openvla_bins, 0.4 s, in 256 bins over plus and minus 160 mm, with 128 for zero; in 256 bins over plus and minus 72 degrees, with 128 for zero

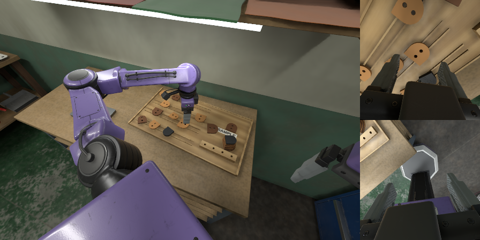R 254 131 242, 0 63 78, 64 59 -48, 94. L 27 -26 674, -1 63 77, 6 77 -63, 71. Base. Head 50 51. Camera 598, 0 -63 -78

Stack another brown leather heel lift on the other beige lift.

128 128 128 128 128 128 255 195 142 127 128 137 139 193 128 128 128 128 128
